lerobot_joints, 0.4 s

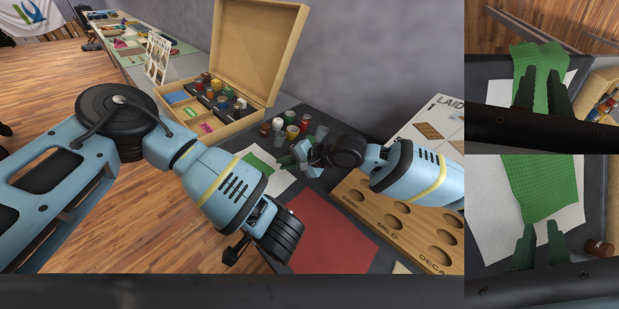R joints 87 57 -74 112 72 -47 -81, 532 -179 874, 39 52 -76, 57 52 64, 16. L joints 121 -9 -115 113 72 -103 -105, 368 5 868, 51 40 -76, 57 51 64, 16. Torso joints 413. Base. Head 0 49. Camera 189 0 1316, 66 0 -75, 0 -100 0
{"right_j1.pos": 87.0, "right_j2.pos": 57.1, "right_j3.pos": -74.0, "right_j4.pos": 112.4, "right_j5.pos": 71.9, "right_j6.pos": -47.3, "right_j7.pos": -81.2, "right_grip.pos": 14, "left_j1.pos": 121.1, "left_j2.pos": -9.2, "left_j3.pos": -114.6, "left_j4.pos": 113.2, "left_j5.pos": 71.6, "left_j6.pos": -102.9, "left_j7.pos": -104.7, "left_grip.pos": 14, "t1.pos": 412.8, "forward.pos": 0.0, "left.pos": 0.0, "turn_left.pos": 0.0, "pan.pos": 0.1, "tilt.pos": 48.7}

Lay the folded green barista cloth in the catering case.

{"right_j1.pos": 84.2, "right_j2.pos": 56.4, "right_j3.pos": -72.0, "right_j4.pos": 111.4, "right_j5.pos": 71.9, "right_j6.pos": -47.9, "right_j7.pos": -82.4, "right_grip.pos": 14, "left_j1.pos": 119.4, "left_j2.pos": -9.2, "left_j3.pos": -114.9, "left_j4.pos": 112.5, "left_j5.pos": 70.5, "left_j6.pos": -103.1, "left_j7.pos": -105.0, "left_grip.pos": 14, "t1.pos": 422.1, "forward.pos": 0.0, "left.pos": 0.0, "turn_left.pos": 0.0, "pan.pos": 0.1, "tilt.pos": 48.7}
